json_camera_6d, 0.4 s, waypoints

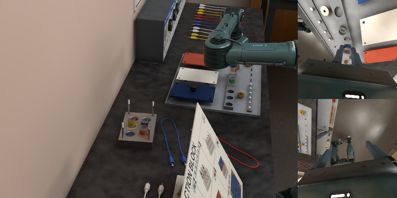R 771 -371 1702, -2 85 52, 94 -17 31, 110. L 331 -146 1748, 12 75 65, -75 -36 56, 24. Base. Camera 889, 2 -85 -52
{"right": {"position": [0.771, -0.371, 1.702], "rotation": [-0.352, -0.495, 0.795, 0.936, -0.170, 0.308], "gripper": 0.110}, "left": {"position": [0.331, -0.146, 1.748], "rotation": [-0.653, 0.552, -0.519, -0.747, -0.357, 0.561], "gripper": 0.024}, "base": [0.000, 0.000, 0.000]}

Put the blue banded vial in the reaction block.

{"right": {"position": [0.771, -0.370, 1.701], "rotation": [-0.351, -0.495, 0.795, 0.936, -0.170, 0.308], "gripper": 0.110}, "left": {"position": [0.217, -0.165, 1.630], "rotation": [-0.451, 0.628, -0.634, -0.889, -0.250, 0.384], "gripper": 0.019}, "base": [0.000, 0.000, 0.000]}
